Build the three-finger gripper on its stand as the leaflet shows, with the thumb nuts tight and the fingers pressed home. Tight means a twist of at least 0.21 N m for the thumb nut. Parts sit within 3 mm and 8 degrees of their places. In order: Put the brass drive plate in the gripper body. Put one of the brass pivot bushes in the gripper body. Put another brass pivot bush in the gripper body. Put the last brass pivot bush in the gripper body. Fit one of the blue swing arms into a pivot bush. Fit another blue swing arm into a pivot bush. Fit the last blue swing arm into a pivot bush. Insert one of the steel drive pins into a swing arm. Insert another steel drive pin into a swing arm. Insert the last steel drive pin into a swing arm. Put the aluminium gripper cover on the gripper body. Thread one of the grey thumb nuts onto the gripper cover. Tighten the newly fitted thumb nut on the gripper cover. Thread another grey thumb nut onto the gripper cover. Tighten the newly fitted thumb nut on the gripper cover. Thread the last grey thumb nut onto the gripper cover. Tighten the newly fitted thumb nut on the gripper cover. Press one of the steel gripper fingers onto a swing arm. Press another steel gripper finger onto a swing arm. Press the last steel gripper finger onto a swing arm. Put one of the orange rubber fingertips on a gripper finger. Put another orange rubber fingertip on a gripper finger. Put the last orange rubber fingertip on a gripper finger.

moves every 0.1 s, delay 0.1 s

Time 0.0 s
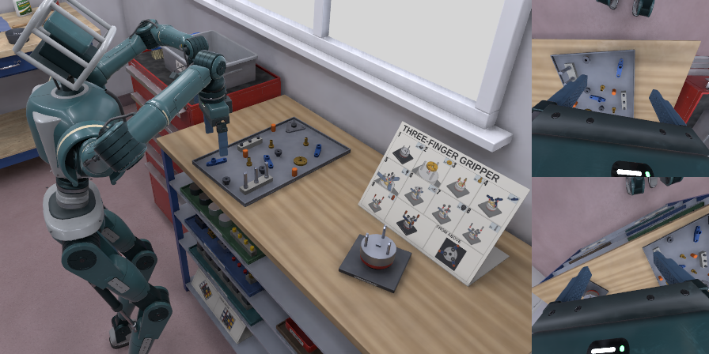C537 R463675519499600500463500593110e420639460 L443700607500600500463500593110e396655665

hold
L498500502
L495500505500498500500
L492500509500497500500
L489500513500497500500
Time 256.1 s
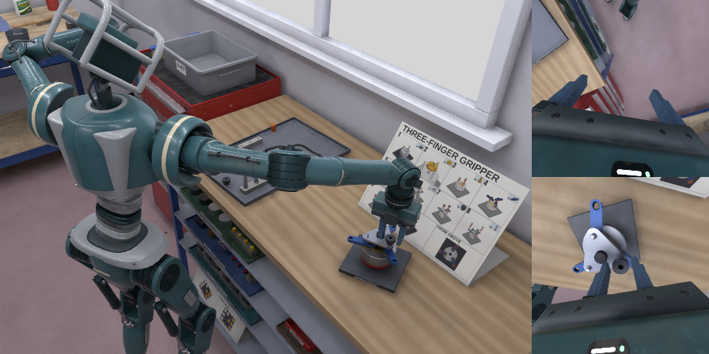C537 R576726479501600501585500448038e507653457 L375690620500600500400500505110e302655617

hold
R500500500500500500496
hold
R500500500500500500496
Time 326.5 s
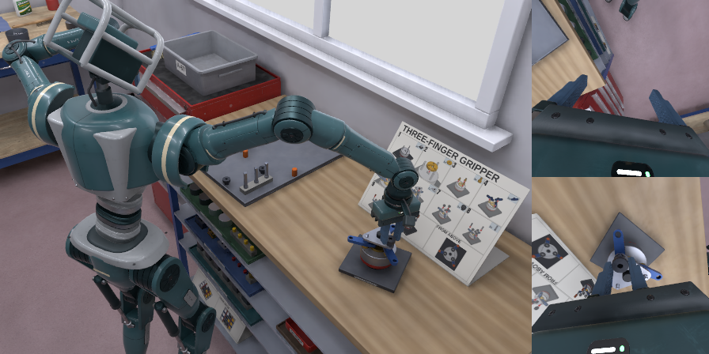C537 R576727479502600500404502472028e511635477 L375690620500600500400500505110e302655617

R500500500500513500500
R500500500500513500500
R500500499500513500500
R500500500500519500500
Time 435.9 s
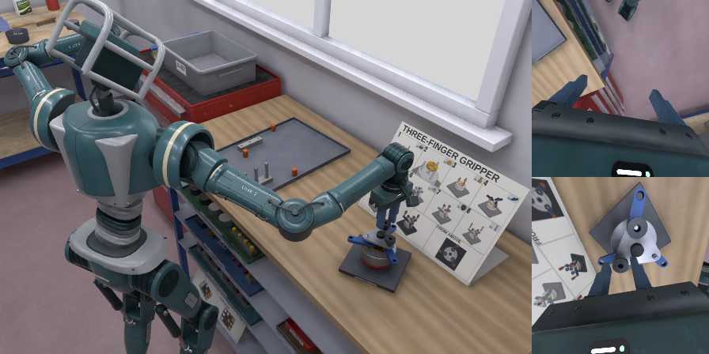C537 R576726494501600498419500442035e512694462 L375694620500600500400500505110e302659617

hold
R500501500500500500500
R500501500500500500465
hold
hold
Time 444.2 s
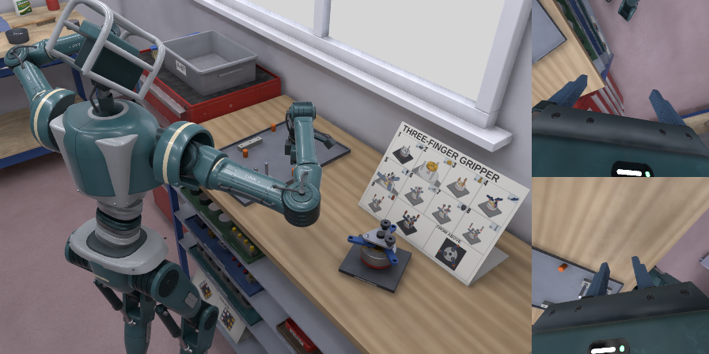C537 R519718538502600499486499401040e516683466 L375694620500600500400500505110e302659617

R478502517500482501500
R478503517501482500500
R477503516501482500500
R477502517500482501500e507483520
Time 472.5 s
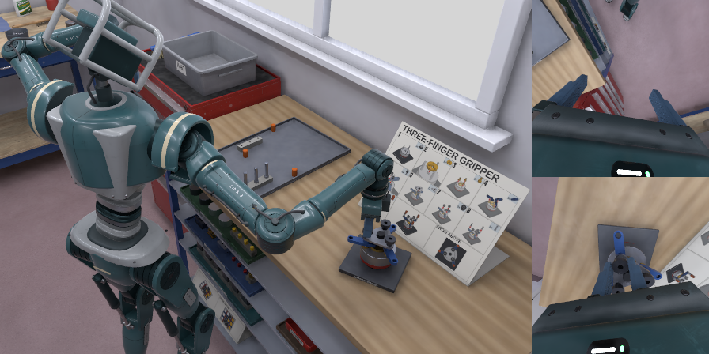C537 R562726487499600500528500596027e500690448 L375688620500600500400500505110e302653617

R500500499500552500500
R500500499500553500500
R500500499500553500500
R500500499500553500500
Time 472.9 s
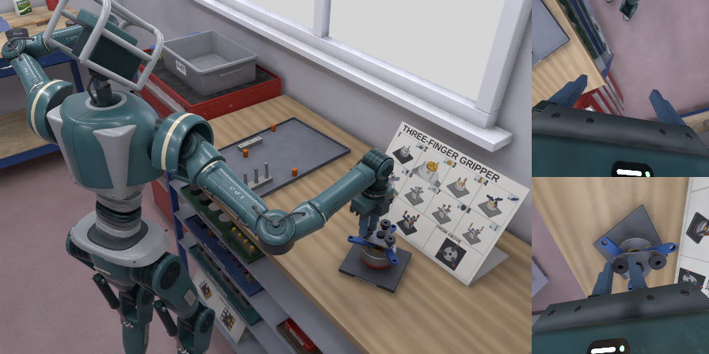C537 R562726487500600501586500551027e500692450 L375688620500600500400500505110e302653617

R500500499500552500500
R499501498500553500500
R499501498500553500500
R499501499500553500500e499502499
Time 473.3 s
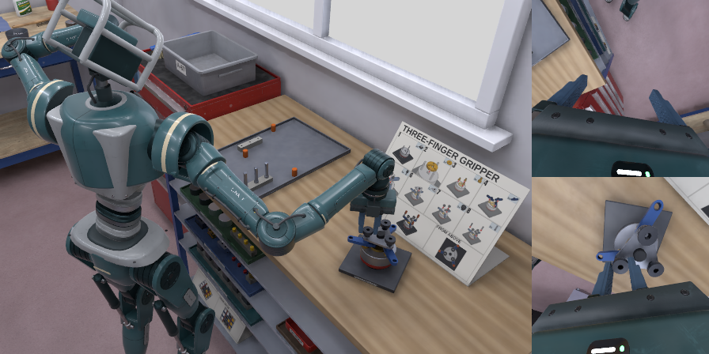C537 R563726487500600501599500484027e501694451 L375688620500600500400500505110e302653617

R499501499500552500500e499497497
R499501498500552500500
R498501499500553500500
R498501499500553501500e500499499
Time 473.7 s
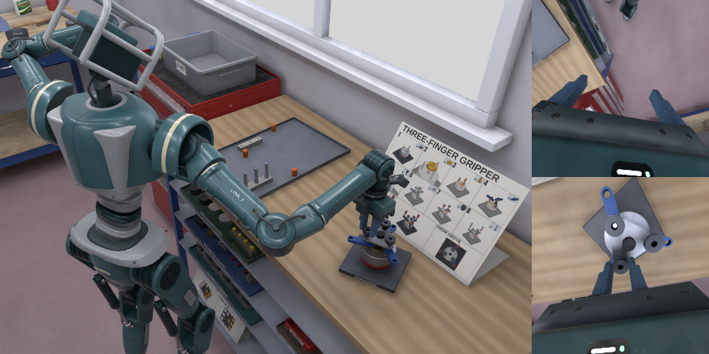C537 R563726487502600501549500413027e500695451 L375687620500600500400500505110e302653617

R498501499500553501500
R498500500500553501500
R498500500500552501500e500499500
R498500500500552501500e500495498
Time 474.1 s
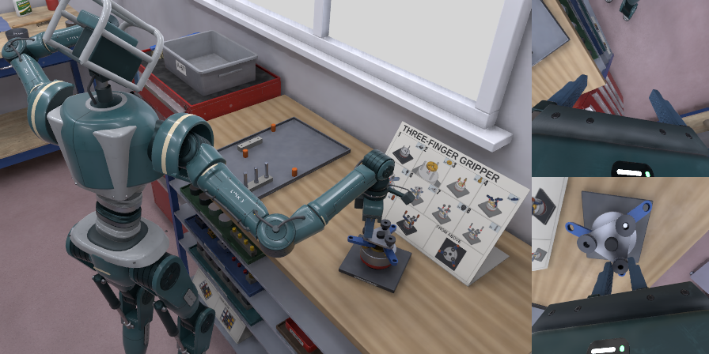C537 R563726487502600500471500404027e500696451 L375688620500600500400500505110e302653617

R498500500500553501500
R499500500500553501500e500502501
R499500501500552501500e500497498
R499500501500550500500
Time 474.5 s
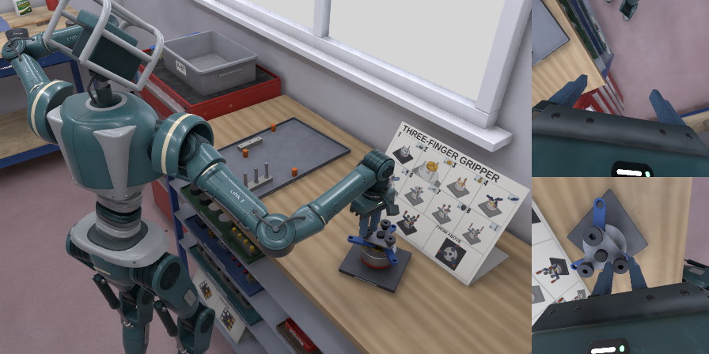C537 R563726486501600499411500454027e500696451 L375688620500600500400500505110e302653617

R499500501500541500500
R499500501501529500500
R499500501501515500500
R499500501500505500500
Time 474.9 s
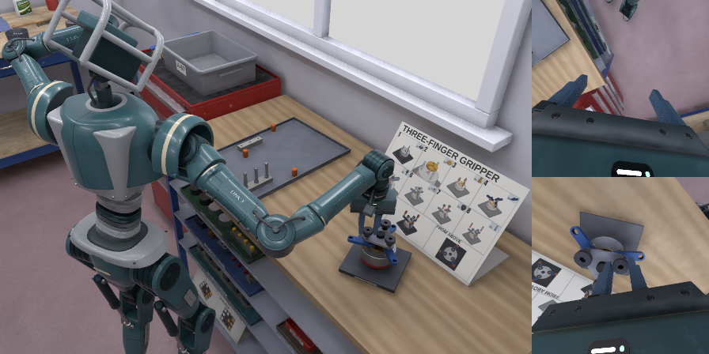C537 R563726486500600499401500515027e500696451 L375687620500600500400500505110e302653617

hold
hold
R500500500500500500500
hold
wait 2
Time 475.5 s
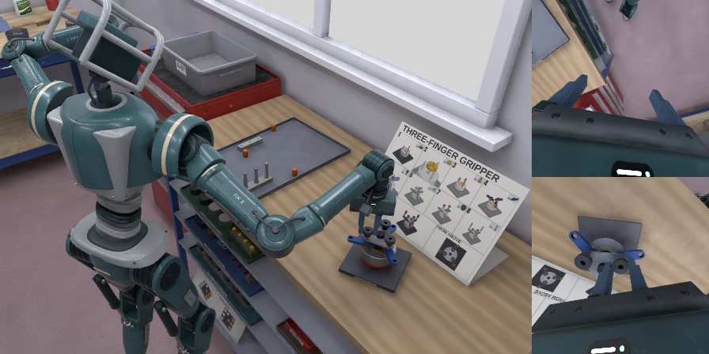C537 R563726486500600499402500520027e500697451 L375688620500600500400500505110e302653617

R500500500500500500515
R500500500500500500508
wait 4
R500500500500499500500
R500500501500490500500
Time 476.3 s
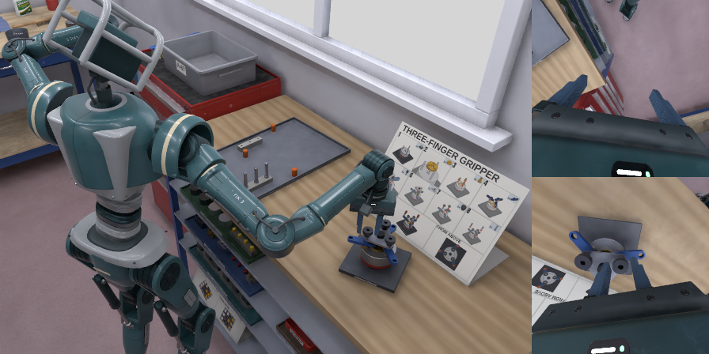C537 R563726486500600499402500520035e500697451 L375688620500600500400500505110e302653617

R499500501500479500500
R499500500500466500500
R500500500500455500500
R500500500500449500500
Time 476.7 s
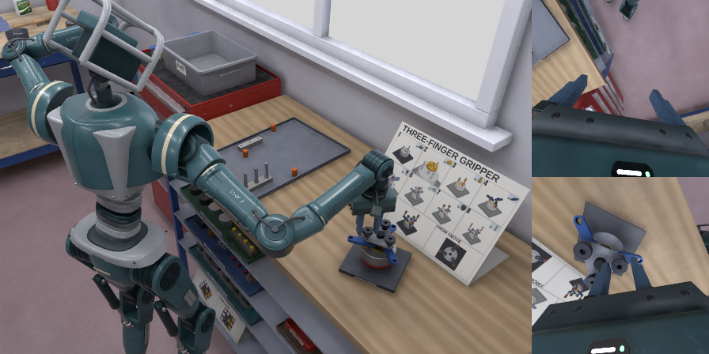C537 R562726486500600499402500480035e500696451 L375688620500600500400500505110e302653617

R500500500500448500500
R500500500500448500500
R500499500500448500500
R500500500500448500500
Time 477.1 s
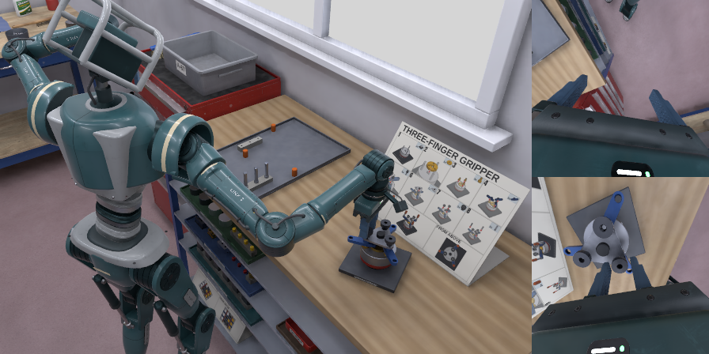C537 R563726487501600499446500416035e500693450 L375688620500600500400500505110e302653617

R500500500500448500500
R500500500500448500500
R500500500500448500500e500492497
R500500500500448500500e500498499
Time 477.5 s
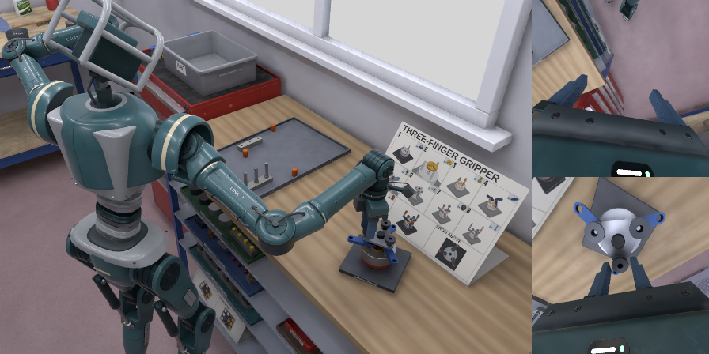C537 R563726487501600500523500403035e500691449 L375688620500600500400500505110e302653617

R500499500500448500500
R500499500500448500500
R500500500500448500500
R500500500500448500500
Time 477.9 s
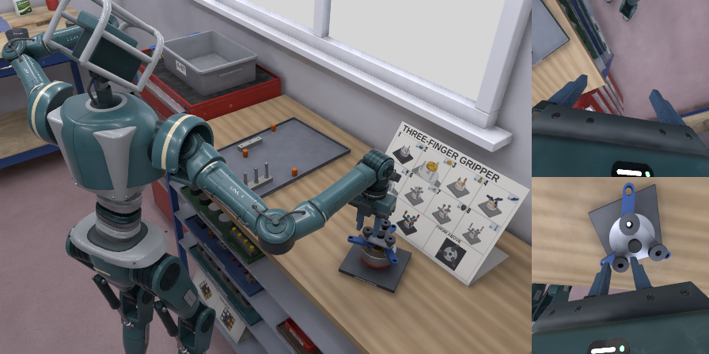C537 R562726487501600501586500449035e500690449 L375687620500600500400500505110e302653617

R501500500500448500500e500505502
R501500501500448500500
R500501500500448500500
R499500500500448500500
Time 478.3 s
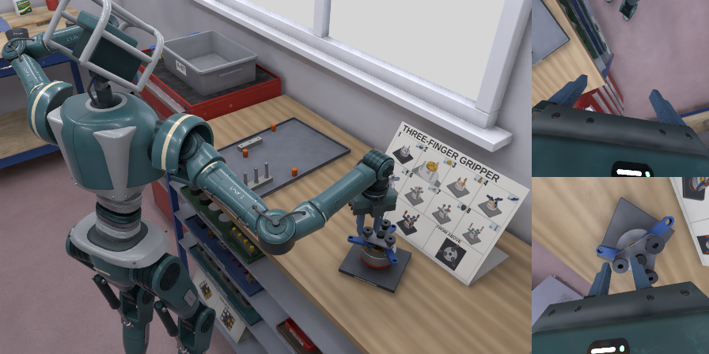C537 R562726487500600501597500526035e500691449 L375687620500600500400500505110e302653617

R500500500500448500500
R500500500500448500500e500505502
R500500499500449500500
R500500500500457500500
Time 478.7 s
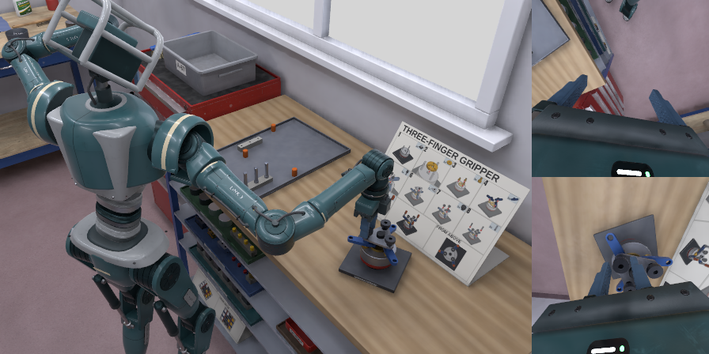C537 R562726487499600501549499587035e500691449 L375687620500600500400500505110e302653617

R500500500500468500500
R500500500500482500500
hold
hold
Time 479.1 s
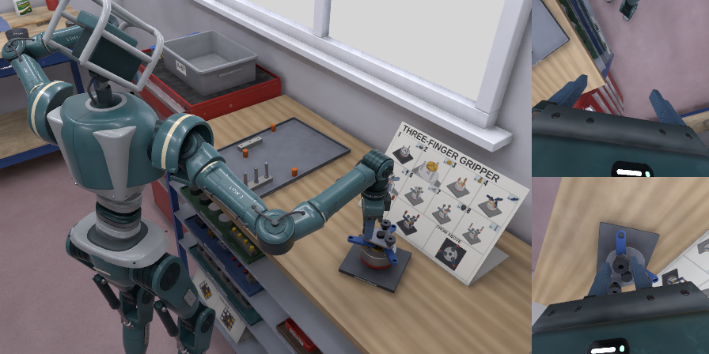C537 R562726487499600501510500599035e500690448 L375688620500600500400500505110e302653617

R500500500500500500482
hold
hold
hold
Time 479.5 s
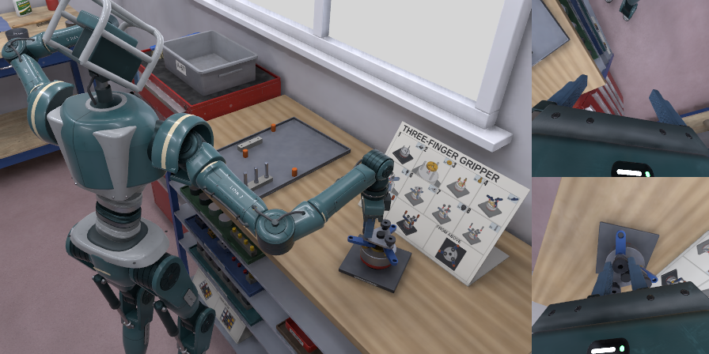C537 R562726487499600501510499599027e500690448 L375688620500600500400500505110e302653617

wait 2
R500500499500511500500
R500500499500524500500
R500500499500537500500
R500500499500548500500
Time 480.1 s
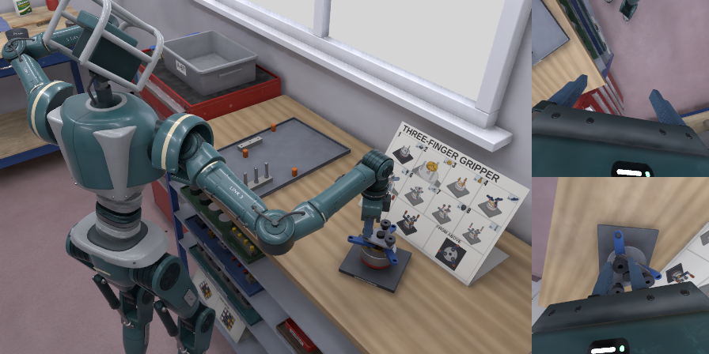C537 R562726487499600501527499596027e500691449 L375688620500600500400500505110e302653617

R500500499500552501500
R500500499500552501500
R500500499500553500500
R500500498499553500500
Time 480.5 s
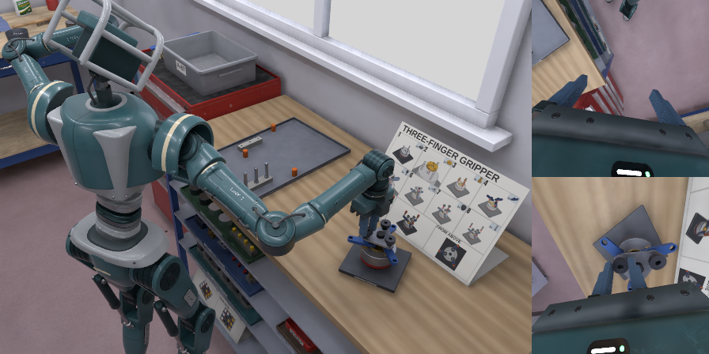C537 R562726487499600502586500552027e500693450 L375688620500600500400500505110e302653617

R499500498499553500500
R499500498500553500500
R499500499500553500500
R499501499499553500500e500498499
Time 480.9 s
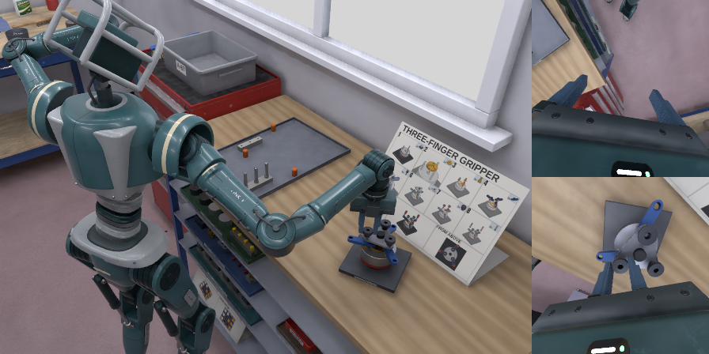C537 R563726487501600502597500474026e500696451 L375688620500600500400500505110e302653617

R499500499499552500500
R498500499500552501500
R498500499500553501500e500498499
R498500499500553501500e500494497
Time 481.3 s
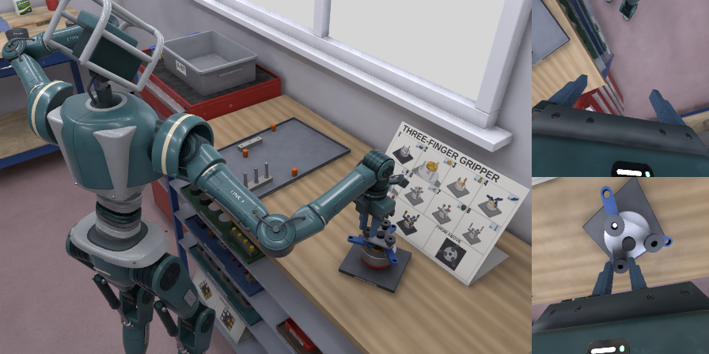C537 R563726487502600501549500413026e501697452 L375688620500600500400500505110e302653617

R498500499500553501500
R498500500500553501500e500502501
R498500500500552501500e500497498
R498500500500552501500
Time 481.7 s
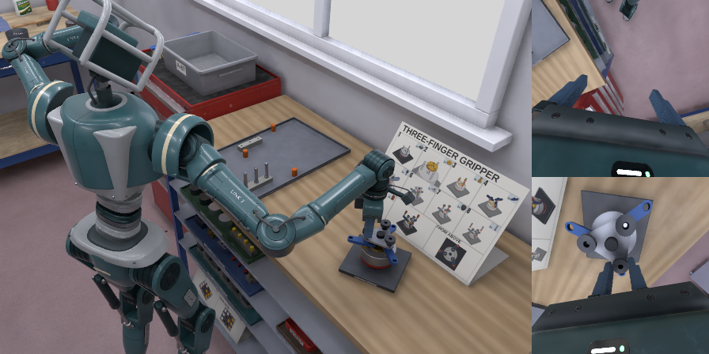C537 R563726487501600500471500404026e500696451 L375688620500600500400500505110e302653617

R499500500500553500500
R499500500500553500500e500500500
R499500500500552501500e499496498
R499500501500550501500
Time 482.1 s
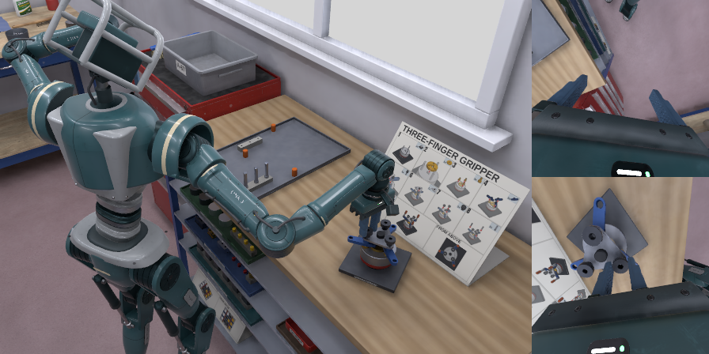C537 R563726486501600499411500454026e500696451 L375687620500600500400500505110e302653617

R499500501500541500500
R499500501500529500500
R499500501500516500500
hold
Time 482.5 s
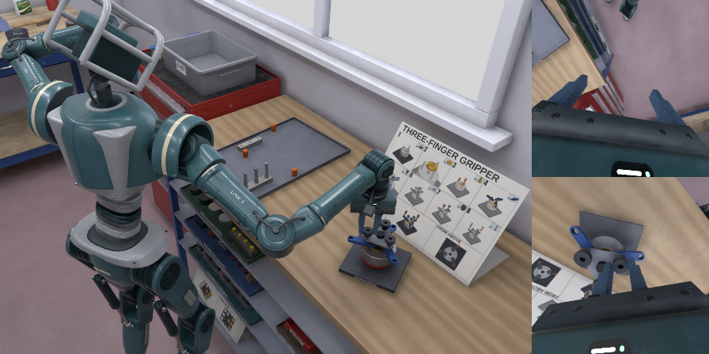C537 R563726486500600499401500515026e500697452 L375687620500600500400500505110e302653617

hold
R500500500500500500500
hold
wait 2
R500500500500500500515
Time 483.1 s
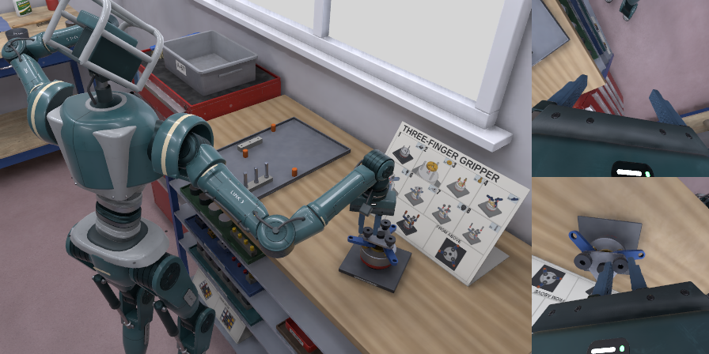C537 R563726486500600499402500520026e500697452 L375688620500600500400500505110e302653617

R500500500500500500509
hold
hold
R500500500500499500500
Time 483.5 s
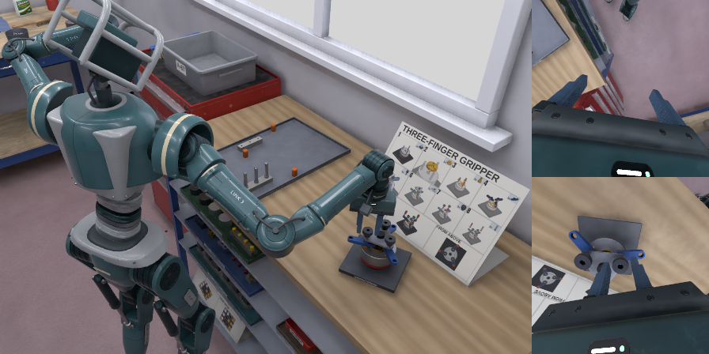C537 R563726486500600499402500520035e500697452 L375688620500600500400500505110e302653617

R500500500500490500500e499493496
R499500501500479500500
R499500501500466500500e500491495
R500499500500455500500
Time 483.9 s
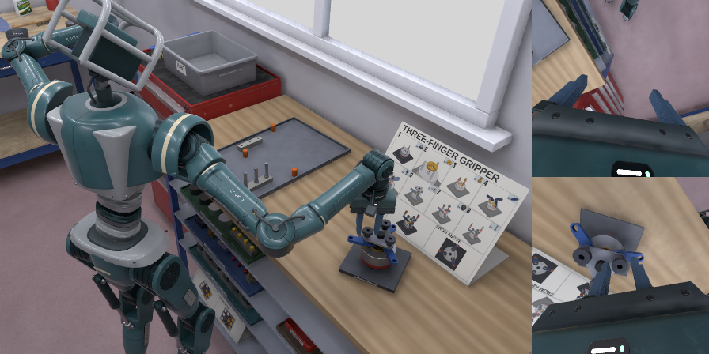C537 R562726487500600499400500497035e500695451 L375688620500600500400500505110e302653617

R500499500500449501500
R500500500501448500500
R500501500500448500500
R500500499500448500500
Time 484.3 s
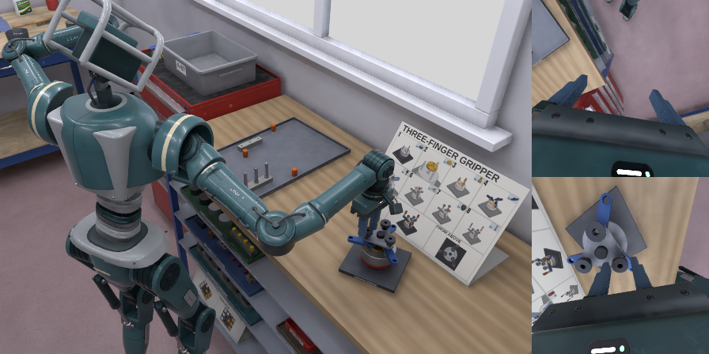C537 R563726487501600499431500428035e500692449 L375687620500600500400500505110e302653617

R500499500500448500500
R500500500500448500500
R500500500500448500500
R500500500500448500500
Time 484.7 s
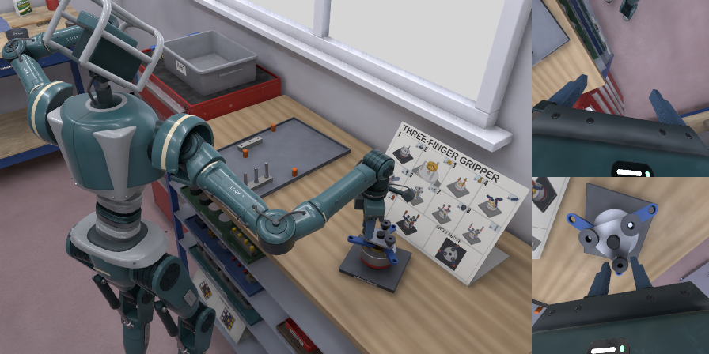C537 R563726487501600500503500400035e500690449 L375688620500600500400500505110e302653617

R501500500500448500500
R501500500500448500500
R500499500500448500500e500507502
R499499500500448500500
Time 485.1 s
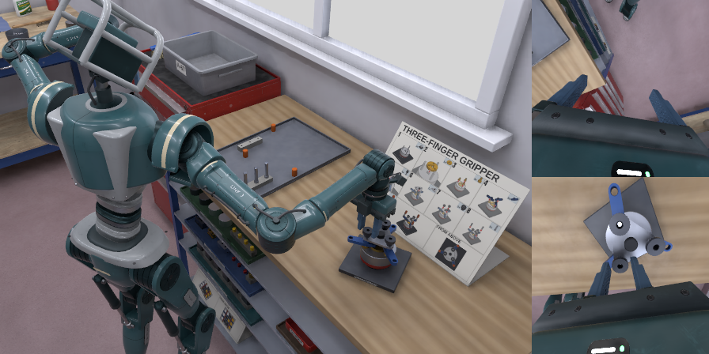C537 R563726487501600500574500433035e500689448 L375688620500600500400500505110e302653617

R500500500500448500500
R500500500500448500500
R500500500500448500500
R500500500500448500500e500504502
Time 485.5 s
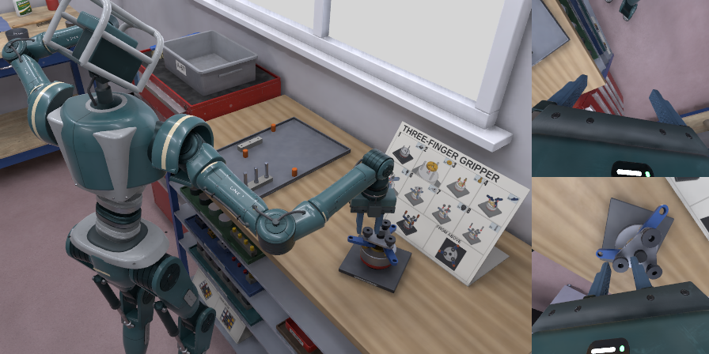C537 R562726487500600501600499506035e500690448 L375687620500600500400500505110e303654617

R500500500500448500500
R500500500500448500500
R500500499500448501500
R500500500500449501500e501501502
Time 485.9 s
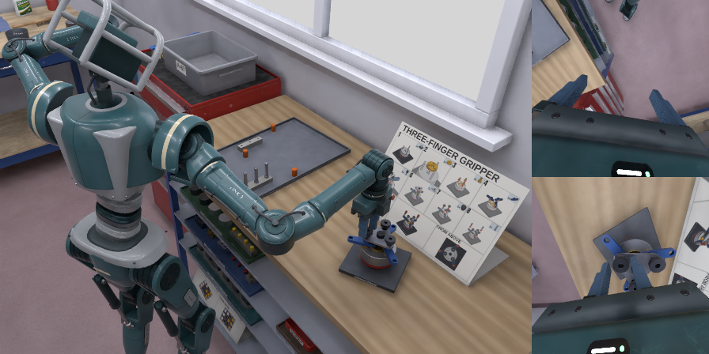C537 R562726487500600501565500576035e500690448 L375688620500600500400500505110e302653617

R501500501500457500500
R500500501500468500500
R500500500500482500500
hold
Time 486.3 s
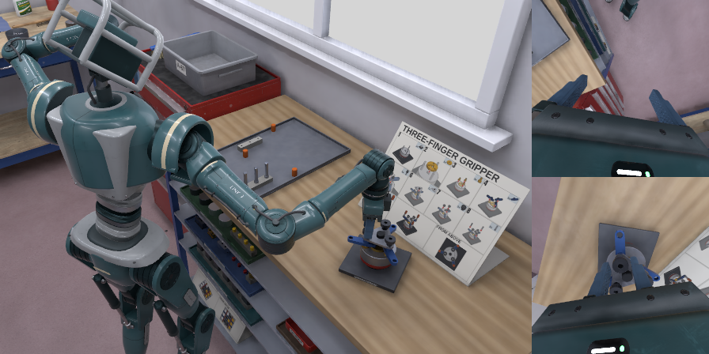C537 R562726487499600500513500599035e500690449 L375688620500600500400500505110e302653617

R500500500
R500500500500500500482
hold
hold
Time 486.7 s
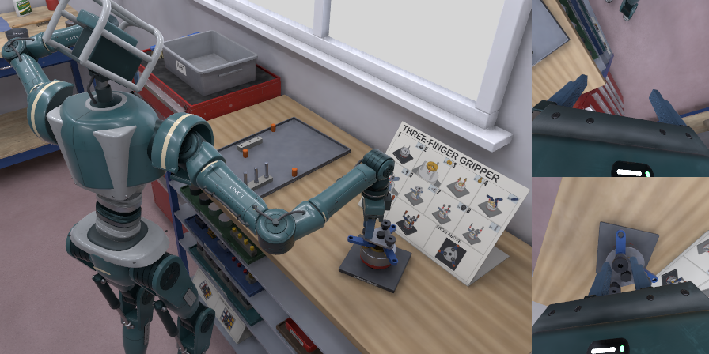C537 R562726487499600500510500599029e500690449 L375688620500600500400500505110e302653617

hold
hold
hold
R500500500500511500500
R500500500500524500500
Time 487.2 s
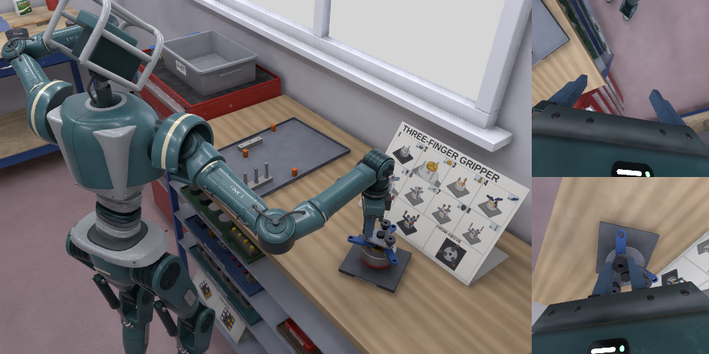C537 R562726487499600500513500599026e500690449 L375688620500600500400500505110e302653617

R500500500500537500500
R500500500500547500500
R499501500500551500500
R499501500500552500500
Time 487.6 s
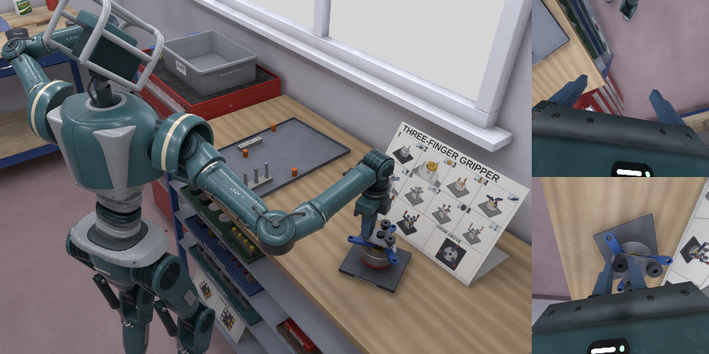C537 R562726487499600501559500580026e500692449 L375688620500600500400500505110e302653617

R499501500500552500500
R499501499500552500500
R500501500500552500500
R500501500500552500500
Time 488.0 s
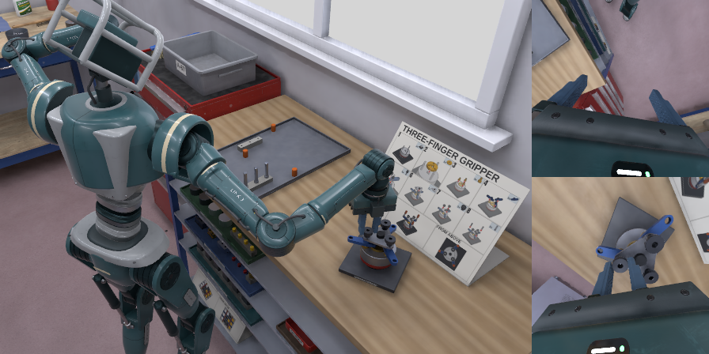C537 R563726487500600501600500504026e500694451 L375688620500600500400500505110e302653617

R499501500500553500500e500500499
R499501500500553500500
R499501500500552500500
R499501500500552500500e499498499
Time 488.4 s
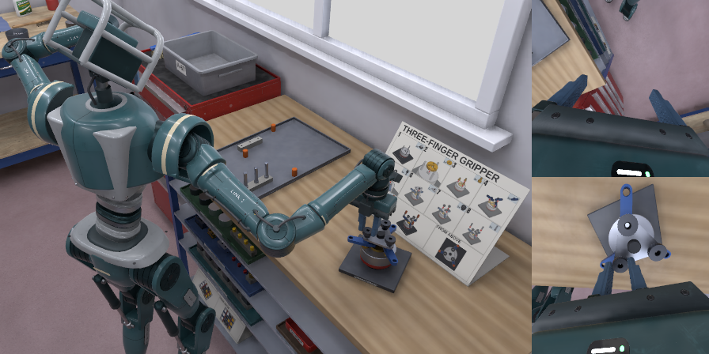C537 R563726487501600501578500438026e501695451 L375688620500600500400500505110e302653617

R499501500500552500500
R499501500500552500500
R499501500500552500500e500498498
R499501500500552500500
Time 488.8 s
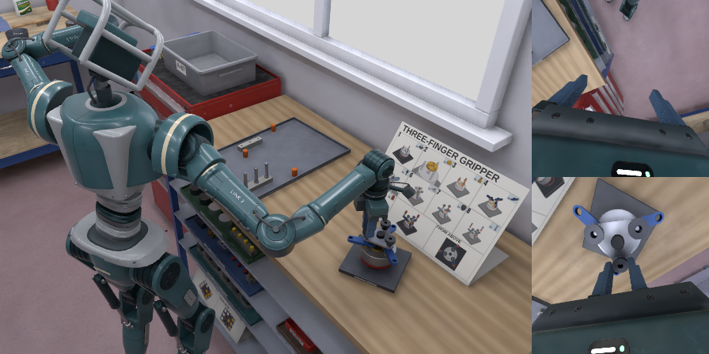C537 R563726487501600500500500400026e501696452 L375688620500600500400500505110e302653617

R499501500500552500500
R499501500500552501500e500502501
R499501500500552501500e499495497
R499501500500552500500
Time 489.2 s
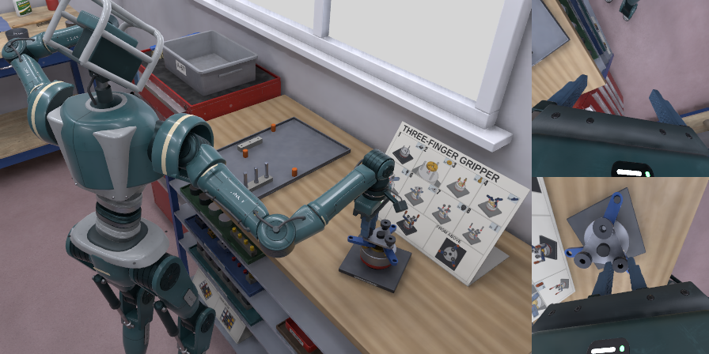C537 R563726487501600499429500430026e501696451 L375688620500600500400500505110e302653617

R499501500500552500500
R499501500500550500500e499498498
R499501500501541500500
R499501500501530500500
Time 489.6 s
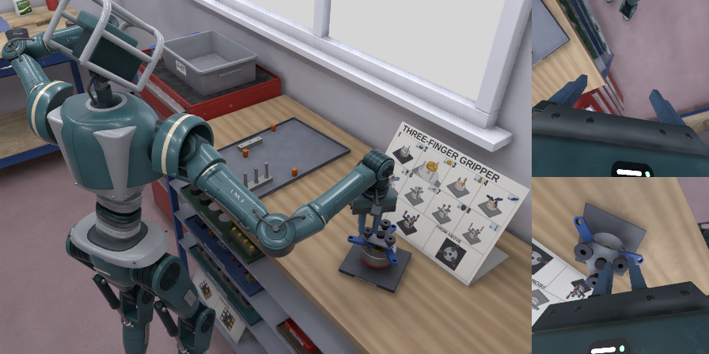C537 R563726486500600499400500499026e501695451 L375688620500600500400500505110e302653617

R499501500500516500500
hold
hold
R500500500500500500500
